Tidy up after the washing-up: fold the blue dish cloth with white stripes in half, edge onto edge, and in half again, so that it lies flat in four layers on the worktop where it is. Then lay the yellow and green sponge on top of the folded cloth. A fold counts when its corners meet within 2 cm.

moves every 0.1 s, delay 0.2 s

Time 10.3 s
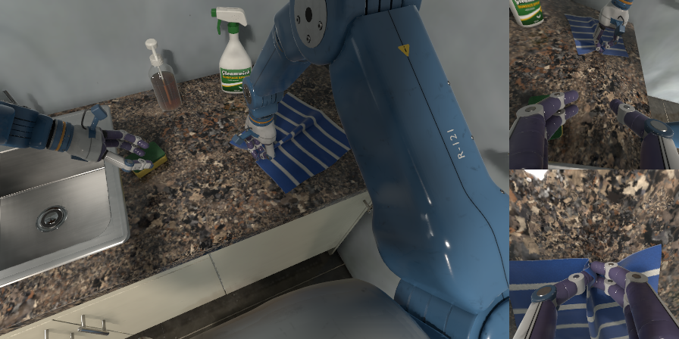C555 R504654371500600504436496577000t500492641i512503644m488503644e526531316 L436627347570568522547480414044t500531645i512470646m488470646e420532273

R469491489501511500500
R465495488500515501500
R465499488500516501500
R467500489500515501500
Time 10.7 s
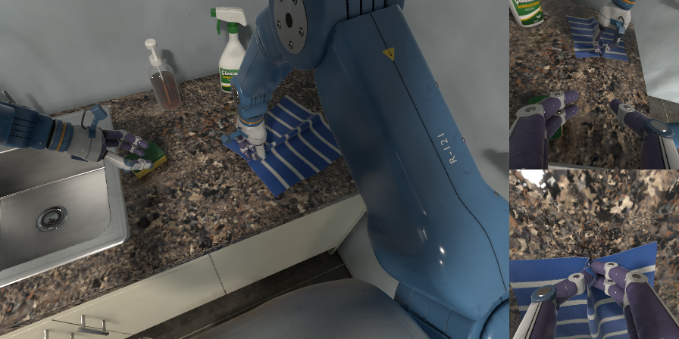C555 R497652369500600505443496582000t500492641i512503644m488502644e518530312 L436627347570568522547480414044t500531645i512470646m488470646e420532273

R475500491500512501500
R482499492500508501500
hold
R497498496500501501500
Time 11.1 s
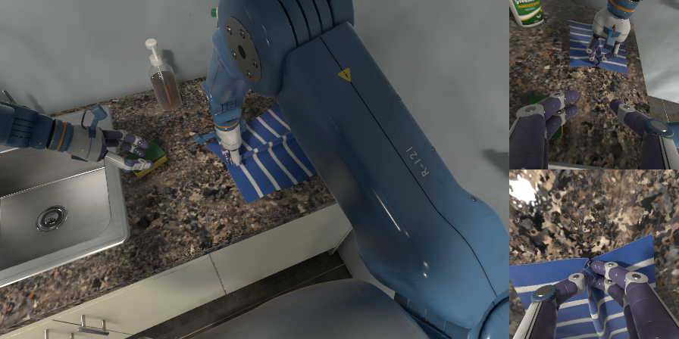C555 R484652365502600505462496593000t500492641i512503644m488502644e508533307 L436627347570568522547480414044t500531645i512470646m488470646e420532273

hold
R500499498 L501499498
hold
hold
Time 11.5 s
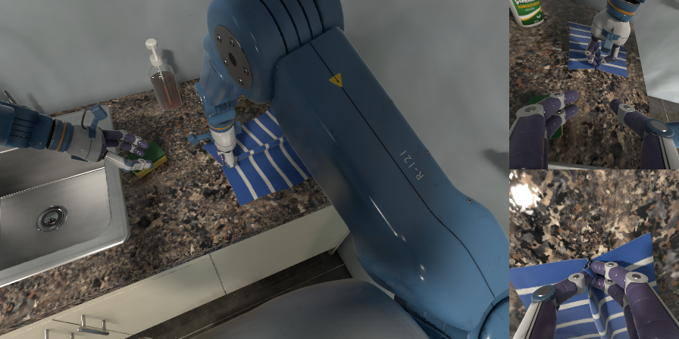C555 R481652364501600505466495594000t500492641i512503644m488502644e506533306 L436627347570568522547480414044t500531645i512470646m488470646e420532273

hold
hold
hold
hold
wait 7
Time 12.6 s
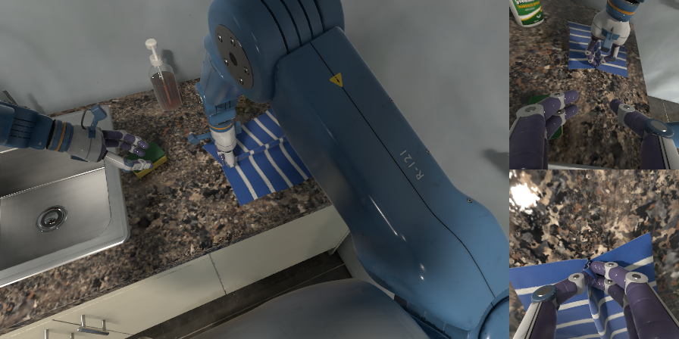C555 R481652365501600505465495594000t500492641i512503644m488502644e507533306 L436627347570568522547480414044t500531645i512470646m488470646e420532273

hold
hold
hold
hold
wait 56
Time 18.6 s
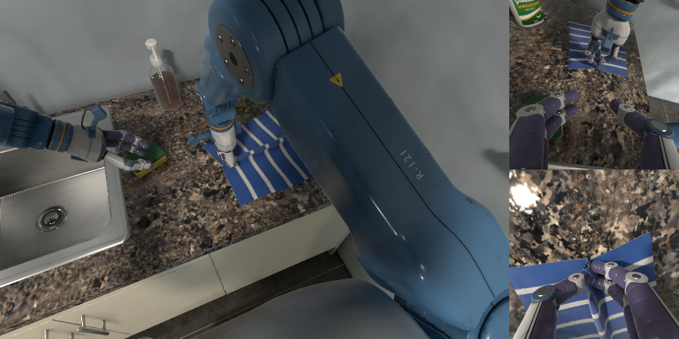C555 R481652365501600505465495594000t500492641i512503644m488502644e507533306 L436627347570568522547480414044t500531645i512470646m488470646e420532273

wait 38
Ri500484492
hold
hold
Rt500519490m500484492
hold
hold
Ri500483491
Rt500513493i500490494m500490494
Rt500495501i500509501m500510501
Rt500476503i500528502m500524502
Rt500471504i500527503m500531503
Rt500475503i500525502m500527502
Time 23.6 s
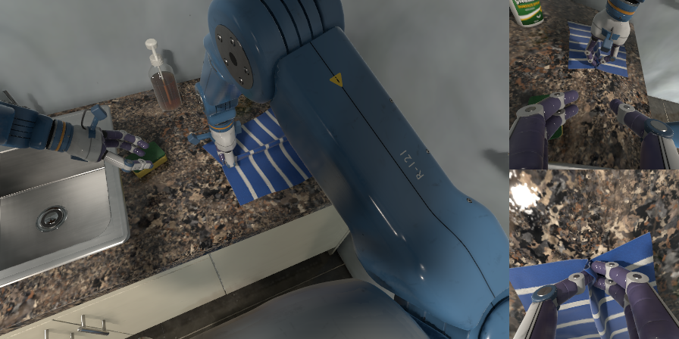C555 R481652365501600505465495594000t500491642i512506644m488506644e507533306 L436627347570568522547480414044t500531645i512470646m488470646e420532273

Rt500489500m500515500
Rt500497500
hold
hold
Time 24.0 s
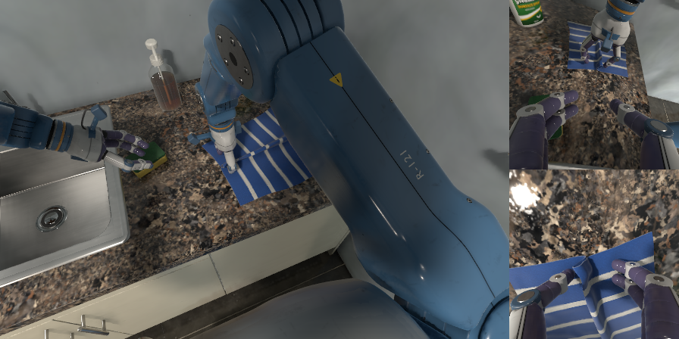C555 R481652365501600505465495594054t500463645i512534647m488535647e507533306 L436627347570568522547480414044t500531645i512470646m488470646e420532273

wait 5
R508496501
R518492507 Lt500503500i500498500m500498500
R529489513 L507501500502502499500
R536487517 L516504503505504498500i500498500m500498500
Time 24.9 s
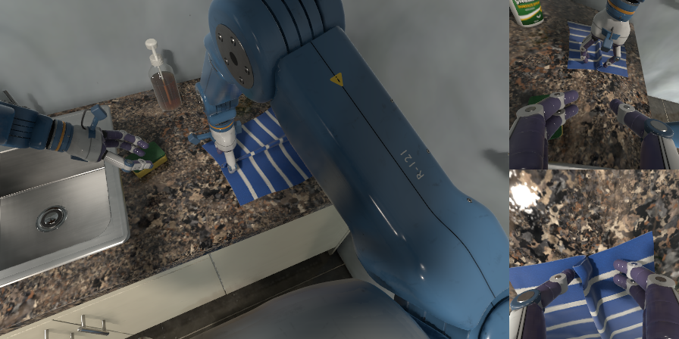C555 R483652365501600505465495594055t500464645i512536647m488536646e508533307 L436627347570568522547480414044t500531645i512470646m488470646e420532273

R540487519500499500500 L527509506509505496500
R542489521500498500500 L535513508512507494500
R544492521500497499500 L539515509514508494500
R547493523499496499500 L542515510516508493500
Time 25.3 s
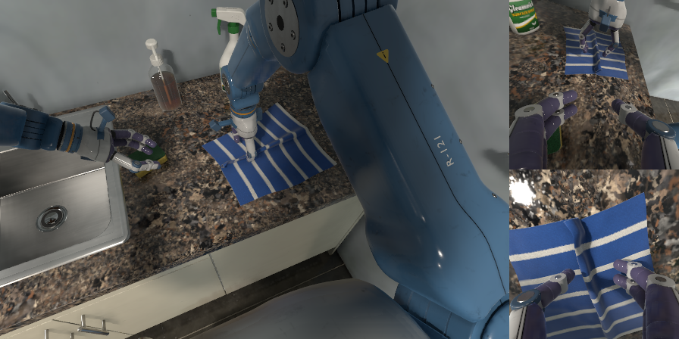C555 R496647372500600505465495594055t500464645i512536647m488536646e520529312 L441629349573564523542484411049t500534645i512468646m488468646e422534276

R549495524499495499500 L542515510516507493500
R550498524499494499500 L541515509515507494500
R550499523499494499500 L540514508514506494500
R550500523500494499500 L539514508513505495500
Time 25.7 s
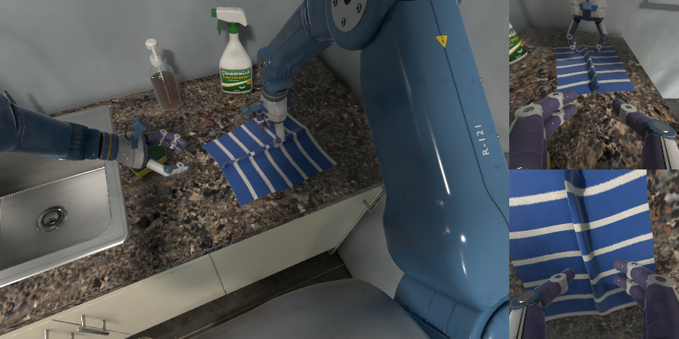C555 R514645382499600503460497591055t500464645i512536647m488536646e537530319 L457635354581552526531500405049t500534645i512468646m488468646e430543283

R538506517500496499500 L536514507509503496500
R524514509500497498500 L534514507506502497500
R510513501 L529513506
L524511505
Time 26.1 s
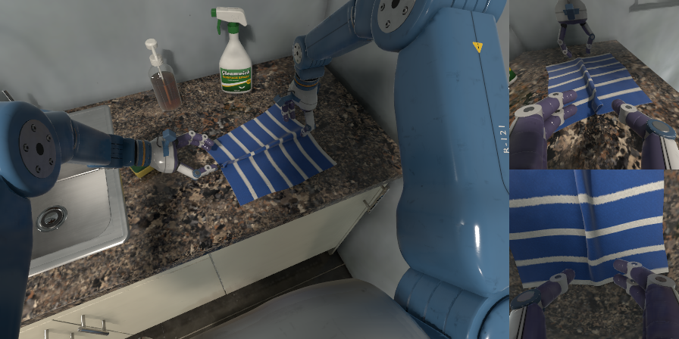C555 R533646392499600502452498588055t500464645i512536647m488536646e551536324 L473642358586542528524515404049t500534645i512468646m488468646e437553287

L515505501
L508501498
R503498498
hold
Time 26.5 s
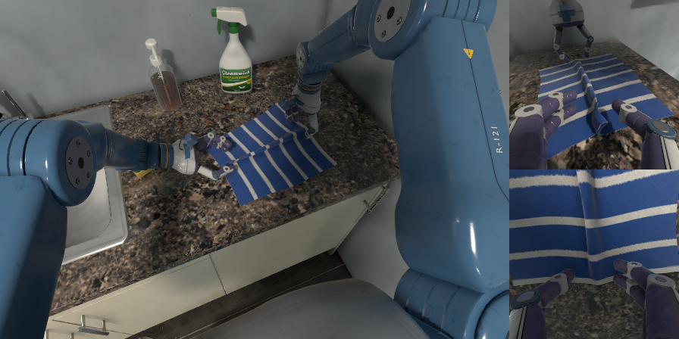C555 R535650393500600502451498587055t500464645i512536647m488536646e552539325 L483647361587540528523516404049t500534645i512468646m488468646e443560289

hold
hold
hold
L501497497
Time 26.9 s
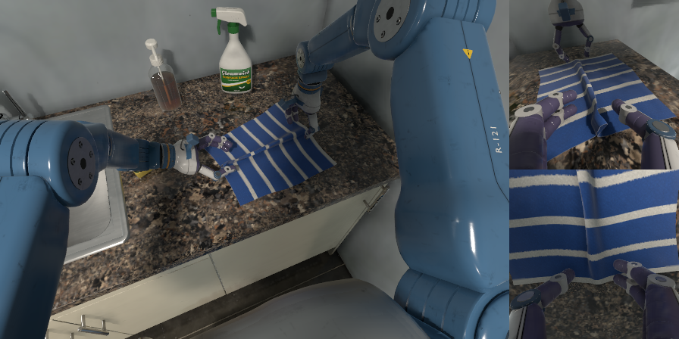C555 R535650393500600502451498587055t500464645i512536647m488536646e551539325 L483647362587541528524517404049t500534645i512468646m488468646e443560289

hold
L502498497
hold
hold
R502502497 L503503495502500500500
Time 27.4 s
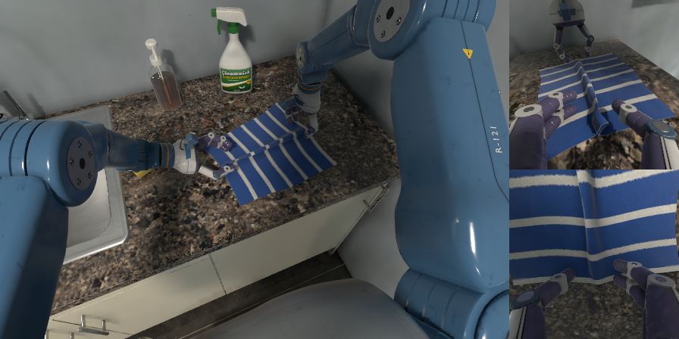C555 R535650393500600502451498587055t500464645i512536647m488536646e552539325 L482647362587541529524517404049t500534645i512468646m488468646e443560289

R502506496 L503508494502501500500
R502508496 L504511494502501500500
R501507496501501500500 L503510495502501500500
R501507497 L504509494502501500500
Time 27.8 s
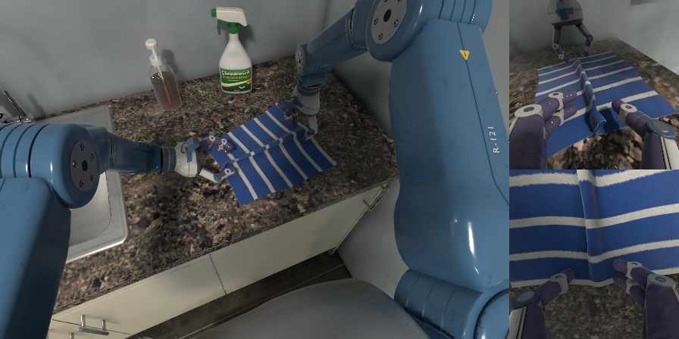C555 R535652393500600502451498587055t500464645i512536647m488536646e551540326 L483650361587540529523518404049t500534645i512468646m488468646e442561290

R502506496t500505500i500495500m500495500 L503507494502501501500t500499500
R503503497500500500500 L503503495503501501500t500495500i500504500m500504500
Ri500495500
Rt500505500i500494500m500495500 L502500498502501500500t500491498i500507499m500507499
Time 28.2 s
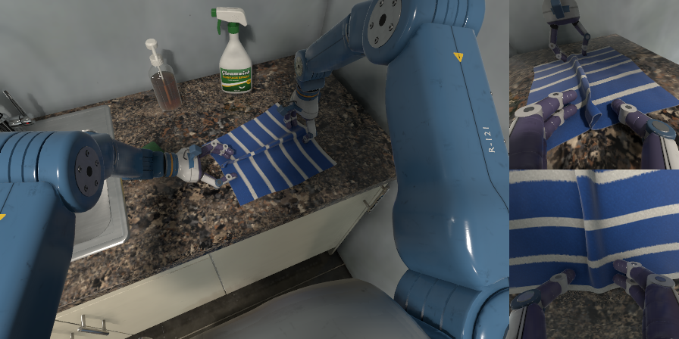C555 R534654392500600503451498587052t500465645i512534647m488534646e551541327 L483654360587540529522521405049t500533645i512468646m488468646e442565290

R502501499501500500500t500505500i500494500m500495500 L502500499502501500500t500483495i500513497m500513497
Rt500505500i500494499 L502500498502501501500t500475492i500520495m500520495
Rt500505500i500494499m500495500 L503499497502501501500t500478492i500518495m500518495
R503501498501501500500t500505500i500494500m500495500 L503498497502501500500t500489497i500511498m500511498
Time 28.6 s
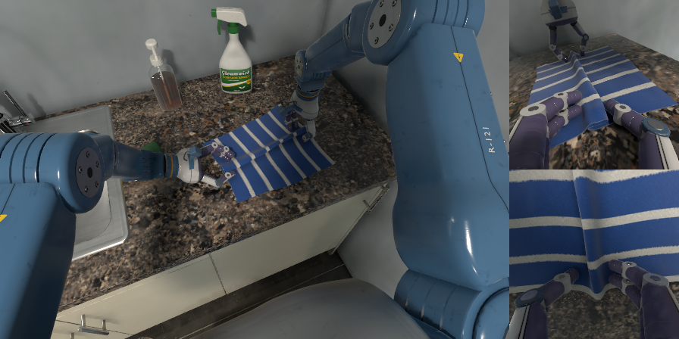C555 R534654392500600503451498587041t500470645i512528647m488528646e551541327 L483654360587540529521524405025t500520643i512478645m488478645e442566290

Rt500505500 L502498497502501500500t500500502i500503501m500504501
R502501498502500500500t500505500i500496500m500496500 L502499497502502501500t500507505i500497503m500498503
Rt500504500i500495500m500496500 L502499498502502501500t500508505i500496503m500497503
Rt500504500i500495500m500496500 L503499498502501500500
